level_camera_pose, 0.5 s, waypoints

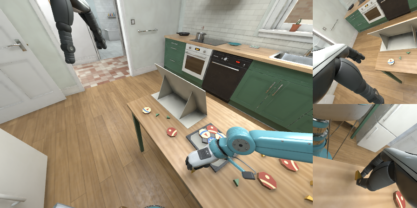R 157 498 150, 0 100 0, -100 0 -5, 0, tips 15 37 125, 16 57 126, 7 44 67. L -169 72 284, 0 100 0, -19 0 -98, 96, tips 15 12 123, 21 -106 124, 4 -106 125. Base. Camera 541, 0 67 75, 100 0 0
R539624287500600500400500495000t500500500i500500500m500500500 L458518321500600500481500402096t500500500i500500500m500500500 B500500500

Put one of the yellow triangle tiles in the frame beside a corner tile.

R554619311500600500403500526000t501511496i501490496m500501496
